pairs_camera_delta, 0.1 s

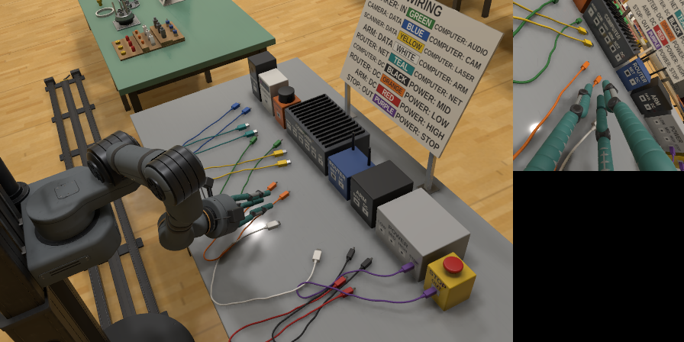R 21 79 1278, 69 -18 70, 18 -89 -41, 25. Base. Camera 963, -12 -73 -67

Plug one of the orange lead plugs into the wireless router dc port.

position x=+14 y=-10 z=+9 rotation rx=+0.4 ry=+1.1 rz=+1.7 | base forward=+0 left=+0 turn_left=+0.0
